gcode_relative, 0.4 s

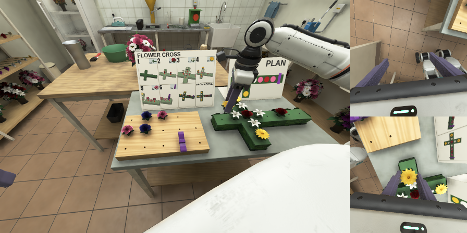R 386 -406 98, 0 0 -100, 73 -69 0, 48. L 352 308 175, 0 0 -100, 0 -100 0, 128. Base. Head -26 46. Camera 142 -35 429, 62 -30 -73, -44 -90 0

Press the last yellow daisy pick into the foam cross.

T1 G91 G1 X-0.2 Y-1.3 Z-25.8 A0.0 B0.0 C0.0 S38.5
